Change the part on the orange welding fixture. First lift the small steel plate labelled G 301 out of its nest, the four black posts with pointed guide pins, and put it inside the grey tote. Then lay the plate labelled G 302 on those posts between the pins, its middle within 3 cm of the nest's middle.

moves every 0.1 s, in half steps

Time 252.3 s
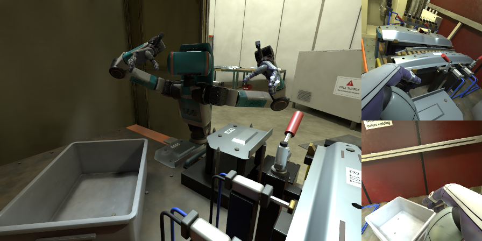C520 R459512461529565429411490455093t515490622i521603619m504605623r487605619l472601598e403519543 L578528432426553459444485581093t515510622i521397619m504395623r487394619l472398598e638563507

hold
R502494502 L500496502e500492508
R502484502e502500488 L502486502e503474526
R502470504e504496482 L504472504e505456534
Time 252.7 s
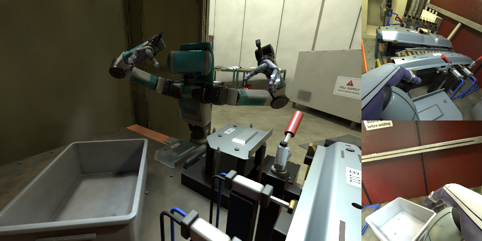C520 R460509461529565429411490455093t515490622i521603619m504605623r487605619l472601598e403519542 L578526433426553459443484581093t515510622i521397619m504395623r487394619l472398598e638560510

R502460504e506488484 L502462504e507444532
R502454502498500502500e508480486 L502454502498500500500e507438526
R502452502e510476490 L502452502e508438522
R502456502e508472496 L500456502e508442518
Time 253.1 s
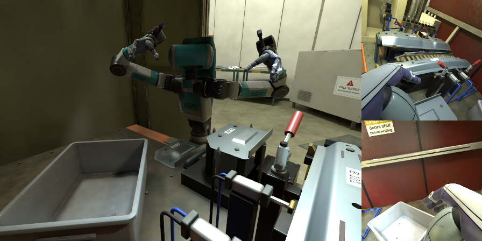C520 R460499461528564429412489455093t515490622i521603619m504605623r487605619l472601598e405515539 L578516433426553458444485581093t515510622i521397619m504395623r487394619l472398598e640547515

R500460500e508474498 L500460500500500502500e508446514
R498462500e508474498 L500460500e508446512
R500456500e508470498 L502456500e508440512
R502454500e508468498 L500456500e508440512
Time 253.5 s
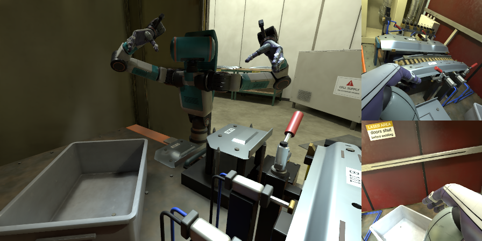C520 R460490461528564429411489455093t515490622i521603619m504605623r487605619l472601598e407508538 L578507433426553458444485581093t515510622i521397619m504395623r487394619l472398598e642534518

R500458500e508470500 L500458500e508442510
R500458500e508472498 L500456500e506440510
R500456500e508472496 L500456500e506440510
R498458500e508472498 L500458500e506440510
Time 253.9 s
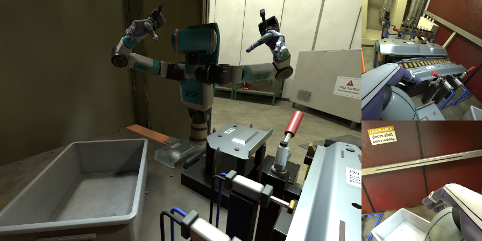C520 R460480461528565429412489455093t515490622i521603619m504605623r487605619l472601598e409502538 L578497433426553459444485581093t515510622i521397619m504395623r487394619l472398598e643521521

R498458498e508472496 L498456500e506438510
R500458498500500498500e510474492 L498456500500500498500e504436510
R500464498e510480490 L500462500e504442512
R498474498e506488492 L500474498e504450514
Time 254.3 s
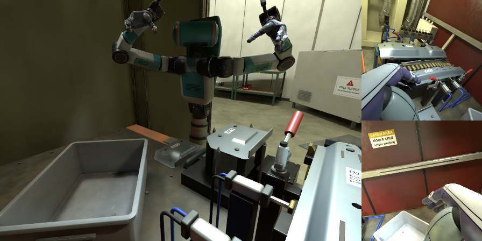C520 R460472461529564429411490455093t515490622i521603619m504605623r487605619l472601598e411496536 L578489433426553459444485581093t515510622i521397619m504395623r487394619l472398598e645508523

R498486500502500500500e506500488 L498486498e500464514
R500498500e506508486
hold
hold
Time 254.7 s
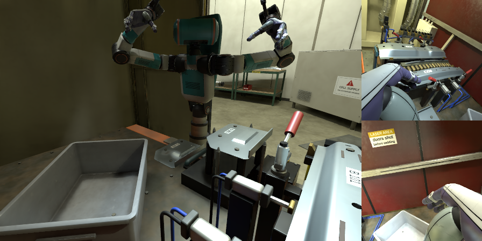C520 R459472460529565430411490455093t515490622i521603619m504605623r487605619l472601598e412497534 L578488432426553459444485581093t515510622i521397619m504395623r487394619l472398598e645503525

hold
hold
R478498508500506500500e489492526 L498512490508500498500t500497500i500503501m500503500r500504500l500502501e504498478
R454498519500512500500e477482554 L498528480516500494500t500493500i500506502m500507500r500507500l500505503e507500452
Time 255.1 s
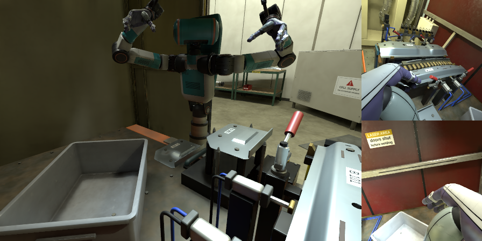C520 R456471462527565429410490458093t515490622i521603619m504605623r487605619l472601598e411496536 L578490431427556461444482581093t515508622i521398620m504397623r488397620l472400599e645503523

R435498527500518500500e472472581 L493546468522500488500t500490500i500509503m500510500r500510500l500507504e507500428
R423498530500522500500e474468593 L491558458528500485500t500489500i500510503m500511500r500510500l500506503e502488422
R419498534500522500500e480484580 L491566450530500483500t500489500i500510502m500511500r500510500l501507503e495468430
R419498536500522500500e483502562 L493568450532498481500t500489500i500511501m500511500r500511500l501508503e491460434
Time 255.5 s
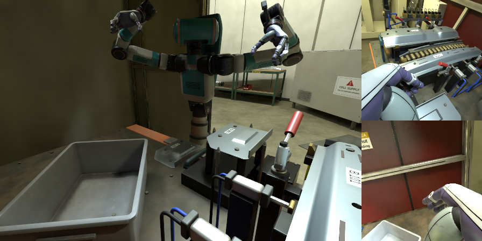C520 R439471468515565425404490472093t515490622i521603619m504605623r487605619l472601598e405491554 L576504422434571474441473576070t515495622i521410623m504410623r488410620l472408603e645500508

R421500538500522500500e487500562 L491568452532498481500t500490500i500511501m500511500r500511500l500509503
R427498536500522500500e491490566 L491570450532500483500t500492500i500511500m500511500r500511500l500510503
R443498529500518500500 L493570450532500483500t500494500i500511500m500511500r500511500l500510502e478464426
R460498521500512500500 L493572450532498483500t500495500i500509500m500505500r500506500l500509502
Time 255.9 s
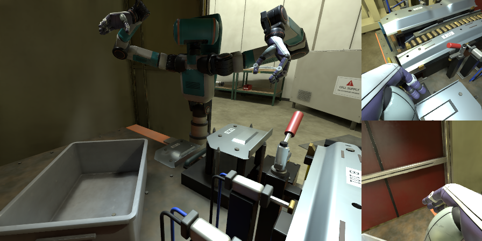C520 R424471475504565424401490486093t515490622i521603619m504605623r487605619l472602598e403491567 L575519412444583494437462568046t515485622i521425623m504424623r488423620l472421607e641492491

R478502510 L489578450530498483500t500494500i500504500m500505500r500505500l500503501
L489586450530500483500t500493500i500503500m500504500r500504500l500502500
L493590454526500485500t500501500i500503500m500502500l500503500
L495594460520500488500t501490497i500509499m500505499
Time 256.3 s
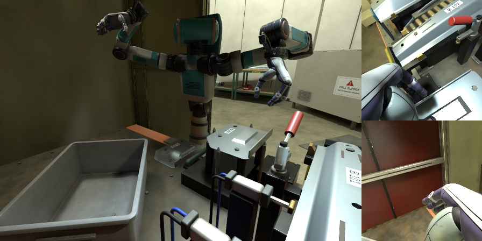C520 R422471476503565424401490488093t515490622i521603619m504605623r487605619l472602598e403492568 L573539401454588512432456559037t515481622i521430623m504428623r488428620l472425607e635493473

L497594468514500492500t500499500i500500499m500501500
R500498502 L500588476508500496500t500497500i500499500m500501500
L502566484504498498500i500496500m500499500
L502542492
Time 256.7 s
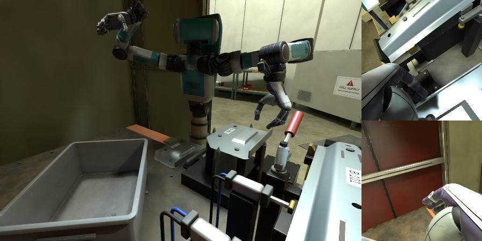C520 R422471476503565424401490487093t515490622i521603619m504605623r487605619l472602598e403492568 L573556397457588518430455555032t515477622i521430623m504429623r488428620l472426607e631498465

L500520498i500499500
L500504500
hold
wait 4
L500496500
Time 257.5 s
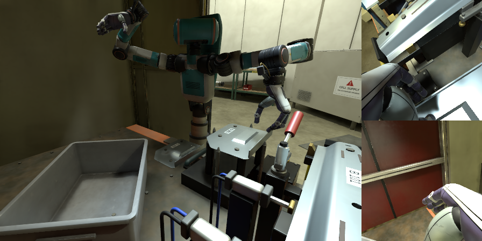C520 R422471476503565424401490488093t515490622i521603619m504605623r487605619l472602598e403492568 L573558397457589517430455556033t515477622i521429623m504429623r488428620l472426607e631498464

hold
hold
L500500502
L500502500t500498500m500501500r500503500l501505500
L504510490500502498500t500495500i500503500m500504500r500505500
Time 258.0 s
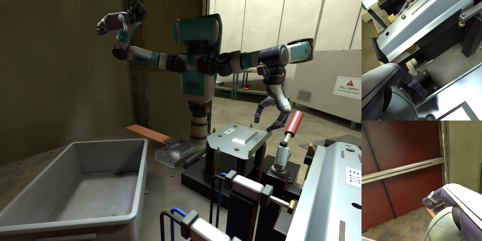C520 R422471476503565424401490488093t515490622i521603619m504605623r487605619l472602598e403492568 L573558397457589517430455556032t515476622i521429623m504429623r488429620l472427607e631498464

L506520480
L506526482i500503500
L504530490498500500500t500498499i499500500m499500500
L500530498t500490497i500504499m500502499
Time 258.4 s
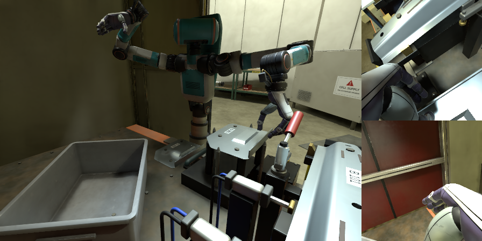C520 R422471476503565424401490488093t515490622i521603619m504605623r487605619l472602598e403492568 L574563393458589517430456556024t516472622i521432623m504433623r488433620l473431607e630500462

L500530500t499500500i500501500m500501500
L500530500t500497500i500501500
L500526502t501492498i500504500m500503500
L500514502t500503501i500499500m500500501
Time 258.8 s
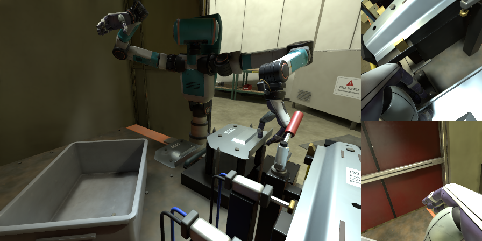C520 R422471476503565424401490488093t515490622i521603619m504605623r487605619l472602598e403492568 L574570393458589517430456556017t516466620i521434623m504434622r488433620l473431607e629501461

Li500499500
hold
Lm500499500
Lt500499500i500499500m500503499r500503500l500503500
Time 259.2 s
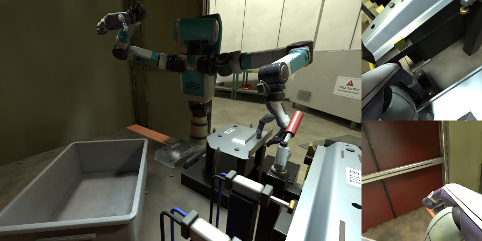C520 R422471476503565424401490488093t515490622i521603619m504605623r487605619l472602598e403492568 L574570393458589517430456557022t515471622i521433623m504434623r488433620l473431607e629501461

Lt500495500i500502500m500506499r500506500l500506500
Lm500505500r500506500
Lt500496500m500504500r500506500l500504500
Lt500496500i500502500m500504500r500506500l500503500
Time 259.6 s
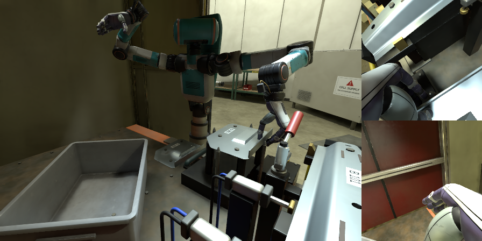C520 R422471476503565424401490488093t515490622i521603619m504605623r487605619l472602598e403492568 L574570393458589517430456557013t515466622i521435623m504440623r488441620l473437607e629501461

Li500502500m500505500r500506500l500503500
Lt500497500i500502500m500504500r500506500
Lt500496500i500502500m500499500r500501499l500502500
Lt500496500i500503500m500499500l500502500
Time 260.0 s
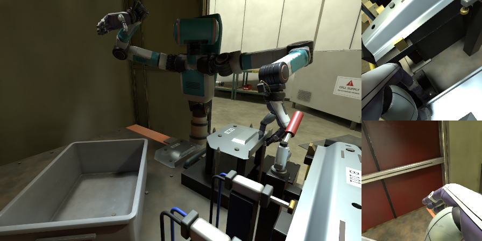C520 R422471476503565424401490488093t515490622i521603619m504605623r487605619l472602598e403492568 L574570393458589517430456557008t515463622i521438623m504442623r487443620l473440607e629501461

Lt500501500l500502500
Li500503500l500502500
Li500503500l500502500
Li500504499l500502500
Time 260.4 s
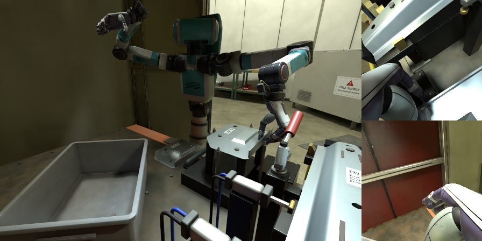C520 R422471476503565424401490488093t515490622i521603619m504605623r487605619l472602598e403492568 L574570393458589517430456557007t515464622i521441622m504441623r487443619l473443607e629501461

Li500504499l500503500
Li500504499l500503500
Li500501500
Lt500498500i500498501m500501500
Lt501486495i500505499m500505498r500502499
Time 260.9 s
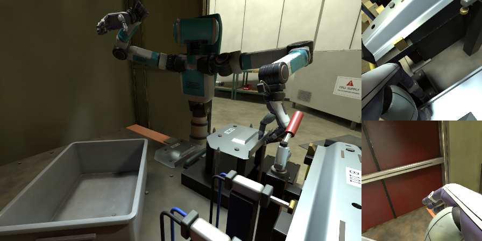C520 R422471476503565424401490488093t515490622i521603619m504605623r487605619l472602598e403492568 L574570393458589517430456557005t515463622i521443622m504442623r487443619l472446607e629501461

Lt503474487i499512496m501508496r501503499
Lt505468481i499517493m501510495r501505498
Lt505470482i499515494
Lt505469482i499516493m500511495l500501500
hold
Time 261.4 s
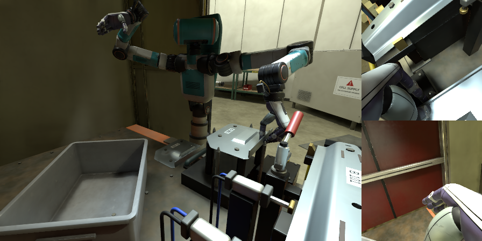C520 R422471476503565424401490488093t515490622i521603619m504605623r487605619l472602598e403492568 L574570393458589517430456557000t515460621i519446621m504443622r488444619l472446607e629501461

L502496500
L502486500m501510496
L502474498
L502464498
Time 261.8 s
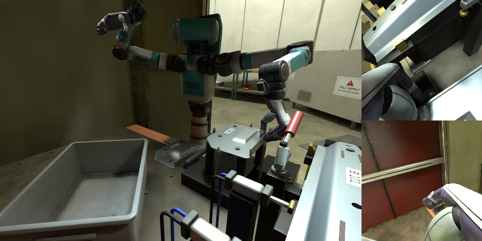C520 R422471476503565424401490488093t515490622i521603619m504605623r487605619l472602598e403492568 L574568393458589517430456557000t514460621i517446620m503444623r488444619l472447607e629500461

L502456498502500502500
L500446500
L500438500
L500442500i503517493m502511495r500501500
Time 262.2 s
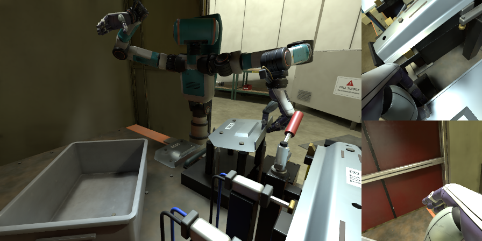C520 R422471476503565424401490488093t515490622i521603619m504605623r487605619l472602598e403492568 L574558392459589517430457557001t516460621i517445621m503444623r488446618l472447607e630499462

L500454500
L500474500i503519492e500508498
Lt502469482r500502499
L500494502
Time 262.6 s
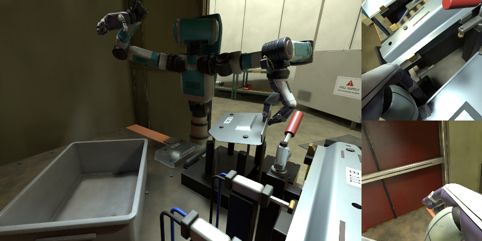C520 R422471476503565424401490487093t515490622i521603619m504605623r487605619l472602598e403492568 L574553392459589517430457557001t518460621i520444621m504444623r488446618l472447607e630500462

Lt500469482i500518493
hold
hold
L482492496498498502500
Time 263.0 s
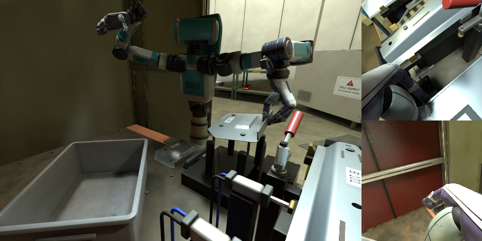C520 R422471476503565424401490488093t515490622i521603619m504605623r487605619l472602598e403492568 L574553392459589517430457557001t517460622i522445621m504444623r488446618l472447607e630500462

L462488493496494502500
L438486491494492502500i498516494r500502500
L422484492492492502500
L410484490490492502500
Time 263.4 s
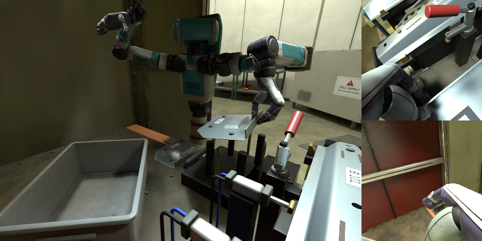C520 R422471476503565424401490488093t515490622i521603619m504605623r487605619l472602598e403492568 L562551390459591510427461555001t516461622i521445621m504444623r488446619l472447607e624508453

L406482488490490502500t501468481r501503499
L406482488488488504500
L406482488488488504500
L406482488488490502500e413540448
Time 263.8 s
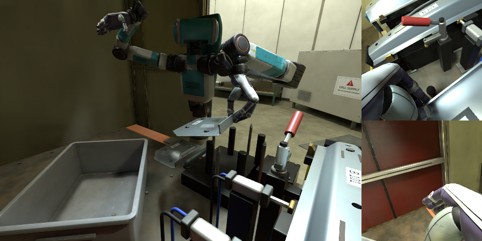C520 R422471476503565424401490488093t515490622i521603619m504605623r487605619l472602598e403492568 L541548387459591498422466552001t516461622i521446621m504444623r488446619l472447607e607523439

L404484488488490502500e413516454
L406482490488488502500e421498462
L406482492488488502500e423480466
L406482492488490502500e421470470
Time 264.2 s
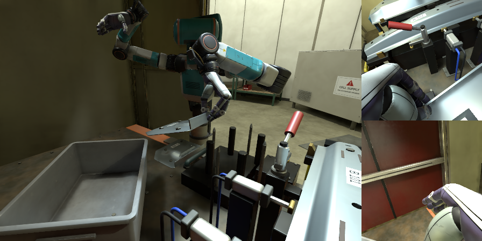C520 R422471476503565424401490488093t515490622i521603619m504605623r487605619l472602598e403492568 L520546384462591486417472549001t515461622i521446621m504444623r488445619l472447607e588523430

L406482492486490504500e421468476
L406482496486488504500e422470482
L408484500486488502500i499513494m501510495r500505498e414474486
L406486502486488502500e412486492
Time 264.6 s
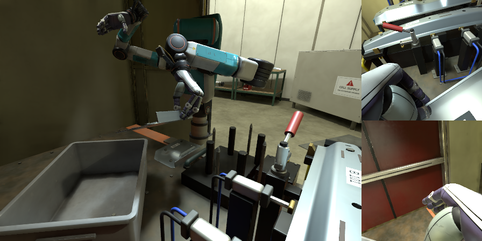C520 R422471476503565424401490488093t515490622i521603619m504605623r487605619l472602598e403491568 L499543382464590473413478544001t515461622i521447621m504444623r488445619l472447607e568517425

L404490506486488504500e408496498
L404492508486488502500e402496504
L406492510486488502500e400492510
L406494512486488502500e402494518
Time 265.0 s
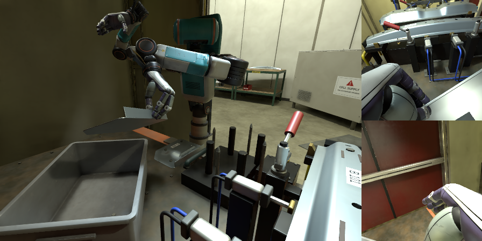C520 R422472476503565424401490488093t515490622i521603619m504605623r487605619l472602598e403492568 L478543383468586461409484537001t514461622i521447621m504444623r487444619l472447607e545515426

L406494512484490502500e403496526
L416494512486490504500e411494528
L428494511488490504500i499511495r501507497e423492530
L448494509492494504500
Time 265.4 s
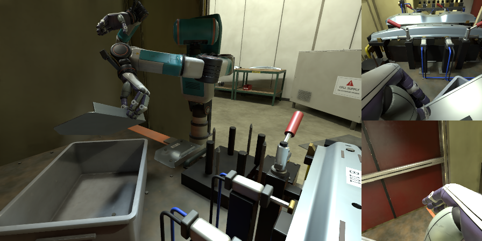C520 R422472476503565424401490488093t515490622i521603619m504605623r487605619l472602598e403492568 L459543385473582450406488531001t513462622i520448620m504444623r487444619l472447607e524514433

L468494507494496504500t506467481m501509496l500502500
L488494504
hold
L502494502m500509496l500499500
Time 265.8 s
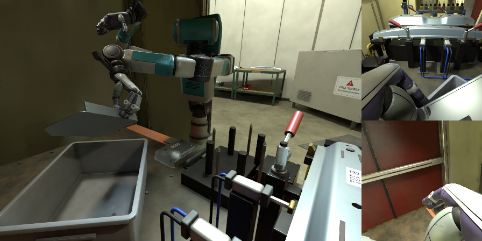C520 R422471476503565424401490488093t515490622i521603619m504605623r487605619l472602598e403492568 L455543385474581448405488530001t513462622i519448620m505444622r487444619l472448607e519514435

L502494504498502506500
hold
Lt507467481i501511496l500501500
hold
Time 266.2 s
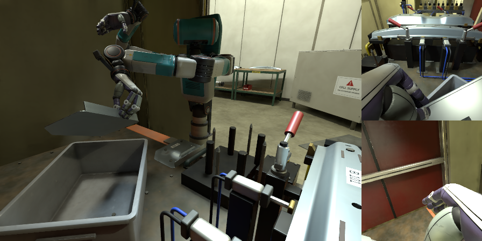C520 R422471476503565424401490487093t515490622i521603619m504605623r487605619l472602598e403492568 L455543385473580447406488531001t512462622i519448620m504444623r487444619l472446607e520514435

R502500502 L500492502
R502504504e498514490
R500508504e498524486 L500492502t508466480i500509496l499500500e500504498
R500514502e498528484 Le500506496
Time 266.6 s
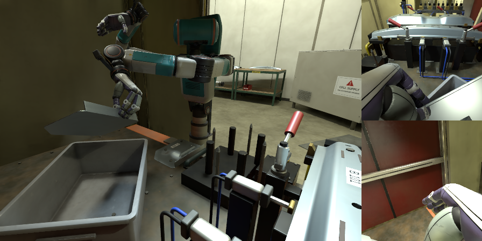C520 R422473476503565424401491488093t515490622i521603619m504605623r487605619l472602598e402494567 L454543385472580447406488531001t513462622i520448620m504444622r487444619l472447607e519514435

R502516500e498528482
R502520500e496534480 Le502504492
R500522502e496534482 Le504496492
R502526504e496538484 L502488502e504492492
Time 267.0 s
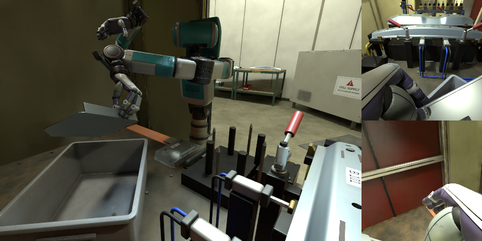C520 R421477476503565424401490488093t515490622i521603619m504605623r487605619l472602598e401502563 L454543385473580447406488530001t513461622i520448620m504444623r487444619l472447607e519515434

R502532502e494540482 L502492504e504492492
R500534500e494538482 Le504488494
R500532502e494536484 L502490502500498506500e502492494
R502534502500500500500e494542482 Le502498494
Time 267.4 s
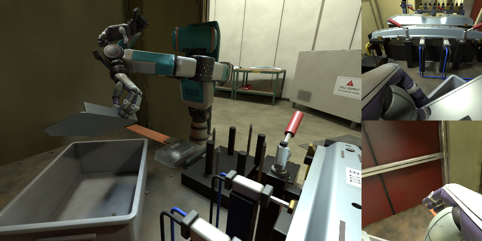C520 R421485476503565424401490488093t515490622i521603619m504605623r487605619l472602598e400511560 L454542385472580447405487530001t513462622i520448620m504444623r487444619l471447607e520514433

R502530502e496536482 L502492504500500504500e502496494
R502530502e494542478 Lt508466480i500508497m500508497r501508496e500506494
Re498522488 Le502500496
R502518502e496520494 L502492502e502500496
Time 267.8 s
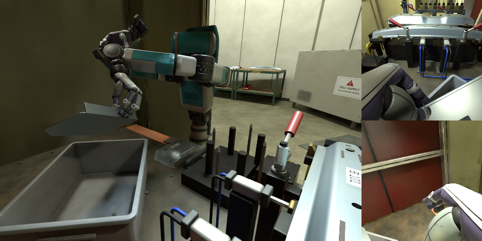C520 R421491476503565424401491488093t515490622i521603619m504605623r487605619l472602598e399518557 L454542385472580447405487530001t514462622i521448620m504444623r487444618l472447607e520514432

R500530502e494538482 Lt509466480r501506497e500510494
Re496526484 Le500508496
Re498500500 Le502498498
R504518504e494520490
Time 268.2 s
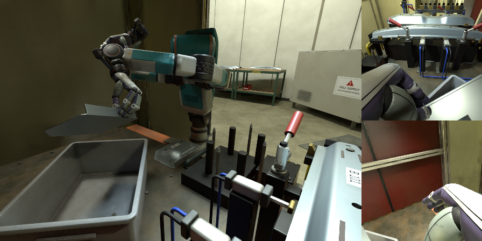C520 R422495476503565424401490488093t515490622i521603619m504605623r487605619l472602598e398523555 L455542385472580447405487530001t514462622i521448620m503444623r488444618l471447607e520514432

R500540500e492542482
R500544498e492538494 Le502496500
R502538506e492528504 Lr501505498l500501500e502486504
R502536508e490530502 Le502496504
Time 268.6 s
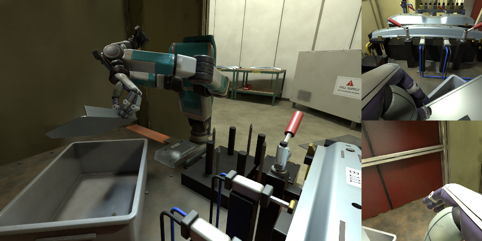C520 R421504476503565424401490488093t515490622i521603619m504605623r487605619l472602598e396531554 L455542385472580447405487530001t514462622i521448620m503444623r488444618l471447607e520515432

R502540502e490536492 Le498514500
R502524500e494522492 Le498512500
Re498504498 Le498510500
R502500504 Le498514498
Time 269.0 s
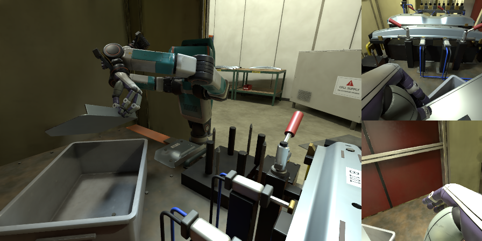C520 R422509476503565424401490488093t515490622i521603619m504605623r487605619l472602598e396536553 L455542385472580447405487530001t515462622i521448620m503444623r488444617l472447607e520515432

Re498496506 Le500504498
Re498498498 Le498514498
Le498512498
Le498512498
